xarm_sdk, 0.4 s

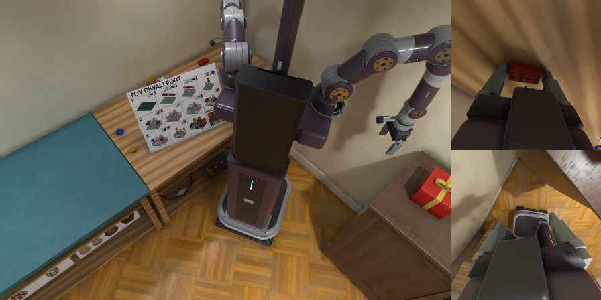R 146 -489 131, 0 0 -100, -94 -34 0, 94. L 512 395 19, 0 0 -100, -96 -28 0, 77. Base. Camera -775 -100 1148, 51 20 -83, 37 -93 0
right.set_servo_cartesian([146.1, -489.1, 130.9, -180.0, 0.2, -70.0])
right.set_gripper_position(850)
left.set_servo_cartesian([512.5, 394.8, 19.4, 179.8, 0.0, -73.9])
left.set_gripper_position(701)
base.move(0.0, 0.0, 0.0)

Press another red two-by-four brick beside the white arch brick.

right.set_servo_cartesian([145.9, -489.1, 130.9, -180.0, 0.2, -70.0])
left.set_servo_cartesian([512.6, 394.7, 19.0, 179.9, 0.0, -74.0])
left.set_gripper_position(339)
base.move(0.1, 0.0, 0.0)
